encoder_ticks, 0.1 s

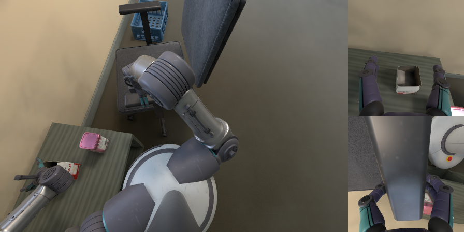R joints 147 -14 4 104 -165 43 26, 336 -115 246, 0 1 -100, -90 44 1, 54, tips 0 -34 96, 8 31 97, -8 31 97. L joints 130 72 28 137 23 93 29, 324 360 244, 59 65 -47, 74 -67 0, 83, tips 0 50 96, 8 -49 97, -8 -49 97. Torso joints 12. Camera 25 -33 815, 29 -22 -93, -60 -80 0
3722,1886,2092,3231,171,2534,2347,54,0,-34,96,8,31,97,-8,31,97,3524,2870,2370,3603,2314,3107,2383,83,0,50,96,8,-49,97,-8,-49,97,12

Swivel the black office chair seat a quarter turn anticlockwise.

3747,1906,2075,3289,168,2503,2264,39,0,3,85,8,0,89,-8,0,89,3524,2870,2370,3603,2314,3107,2383,83,0,50,96,8,-49,97,-8,-49,97,12
